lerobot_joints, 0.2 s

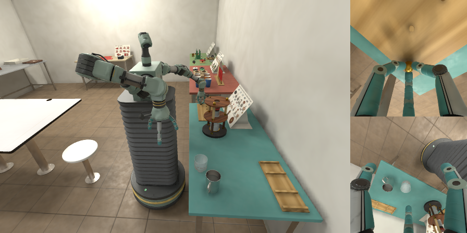R joints 38 133 -48 138 -89 78 80, 172 -470 376, 0 0 -100, 0 100 0, 142, tips 0 -82 147, 71 41 147, -71 41 147. L joints 67 60 -108 54 -92 62 -127, 449 580 28, 0 0 -100, -20 -98 0, 13, tips 0 16 144, 13 -7 145, -12 -6 144. Torso joints 413. Base. Camera 303 -1150 867, -8 86 -50, 100 7 -4
{"right_j1.pos": 38.4, "right_j2.pos": 133.3, "right_j3.pos": -47.8, "right_j4.pos": 137.5, "right_j5.pos": -89.3, "right_j6.pos": 78.4, "right_j7.pos": 80.1, "right_grip.pos": 100, "right_thumb_x.pos": 0.0, "right_thumb_y.pos": -81.8, "right_thumb_z.pos": 146.7, "right_index_x.pos": 70.7, "right_index_y.pos": 40.8, "right_index_z.pos": 146.7, "right_middle_x.pos": -70.7, "right_middle_y.pos": 40.8, "right_middle_z.pos": 146.7, "left_j1.pos": 67.0, "left_j2.pos": 59.7, "left_j3.pos": -107.8, "left_j4.pos": 53.8, "left_j5.pos": -92.5, "left_j6.pos": 62.0, "left_j7.pos": -127.2, "left_grip.pos": 9, "left_thumb_x.pos": 0.0, "left_thumb_y.pos": 15.7, "left_thumb_z.pos": 144.4, "left_index_x.pos": 12.8, "left_index_y.pos": -7.4, "left_index_z.pos": 144.5, "left_middle_x.pos": -12.1, "left_middle_y.pos": -6.4, "left_middle_z.pos": 144.5, "t1.pos": 412.8, "forward.pos": 0.0, "left.pos": 0.0, "turn_left.pos": 0.0}

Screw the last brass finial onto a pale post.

{"right_j1.pos": 38.4, "right_j2.pos": 133.3, "right_j3.pos": -47.8, "right_j4.pos": 137.5, "right_j5.pos": -89.3, "right_j6.pos": 78.4, "right_j7.pos": 80.1, "right_grip.pos": 100, "right_thumb_x.pos": 0.0, "right_thumb_y.pos": -81.8, "right_thumb_z.pos": 146.7, "right_index_x.pos": 70.7, "right_index_y.pos": 40.8, "right_index_z.pos": 146.8, "right_middle_x.pos": -70.7, "right_middle_y.pos": 40.8, "right_middle_z.pos": 146.7, "left_j1.pos": 67.0, "left_j2.pos": 59.7, "left_j3.pos": -107.8, "left_j4.pos": 53.8, "left_j5.pos": -92.5, "left_j6.pos": 62.0, "left_j7.pos": -127.2, "left_grip.pos": 0, "left_thumb_x.pos": 0.0, "left_thumb_y.pos": -2.3, "left_thumb_z.pos": 134.2, "left_index_x.pos": -10.1, "left_index_y.pos": 5.8, "left_index_z.pos": 127.1, "left_middle_x.pos": 10.9, "left_middle_y.pos": 6.6, "left_middle_z.pos": 127.5, "t1.pos": 412.8, "forward.pos": 0.1, "left.pos": 0.0, "turn_left.pos": 0.0}
